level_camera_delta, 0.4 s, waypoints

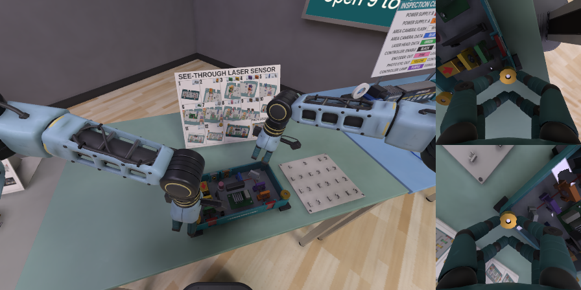R 153 477 384, -8 100 4, -46 0 -89, 21, tips 19 -19 130, 19 19 130, -19 5 126, -19 -6 126. L -79 478 174, -8 100 1, -15 0 -99, 21, tips 19 18 130, 19 -19 131, -19 -5 126, -19 7 126. Base. Head 0 47. Camera 549, 0 73 68, 100 0 0

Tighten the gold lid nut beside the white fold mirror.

R516501510500628500485t500514495i500478491m500492496r500508496 L512500515501628500485t500485495i500523491m500506497r500493496 B500500500 E500500
